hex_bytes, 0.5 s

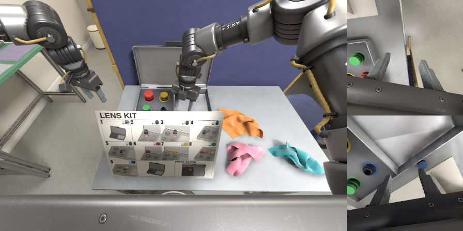R 46 480 397, -6 99 -9, 90 1 -43, 53. L -336 421 399, 0 100 0, -94 0 34, 60. Base. Head 0 54. Camera 602, 0 81 58, 100 0 0

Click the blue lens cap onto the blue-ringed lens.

6C399D8F478582B3F08B980080080080080080074C800800800800800
